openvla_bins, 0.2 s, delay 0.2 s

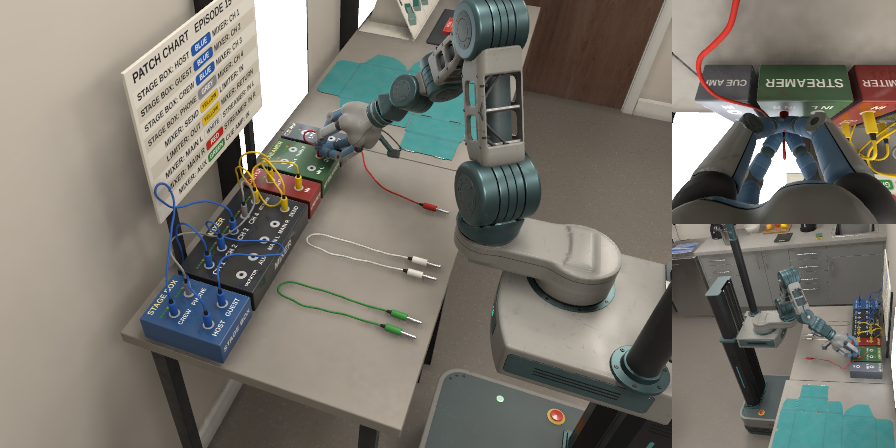R -25 -179 1389, -69 31 66, -70 -4 -71, 5, tips 0 -9 158, 11 0 158, 0 15 157, -15 0 156. Base. Camera 1758, 2 -73 -68

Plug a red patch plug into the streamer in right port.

128 127 127 128 128 128 0 128 128 128 128 128 128 128 128 128 128 128 128 128 128 128
